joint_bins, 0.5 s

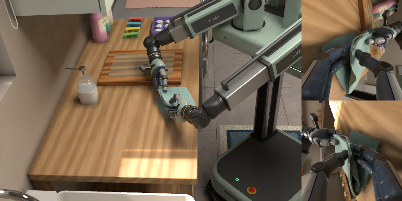R joints 36 67 50 64 -87 48, 507 -236 52, 43 80 -42, 7 -49 -87, 3, tips 0 -13 147, 12 7 147, -12 9 148. L joints -9 71 164 66 -86 47, 548 -141 52, -22 -89 -41, -48 -27 83, 3, tips 0 13 147, 12 -7 148, -12 -7 148. Torso joints 710. Camera 1302 800 1051, -45 -64 -62, -77 63 -9

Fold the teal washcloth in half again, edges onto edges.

122 132 125 112 140 157 0 128 128 128 128 128 128 128 128 128 122 135 135 102 129 171 0 128 128 128 128 128 128 128 128 128 128
